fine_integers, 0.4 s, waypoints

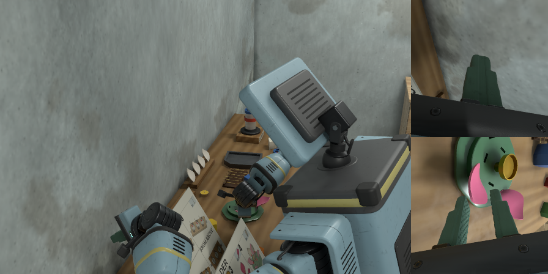R 505 -311 94, 37 -60 -71, 35 -61 71, 26. L 531 333 341, 82 -8 -57, 56 -4 82, 0. Base. Camera -265 1098 1096, 51 -76 -40, -84 -54 -2
50486,-31140,9400,22925,6191,2758,2618,53128,33307,34067,16901,15565,8106,0,0,0,0

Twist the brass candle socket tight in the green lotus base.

53164,-35758,15187,26832,7215,1520,5816,53162,33281,34069,16904,15566,8107,0,4,1,-1
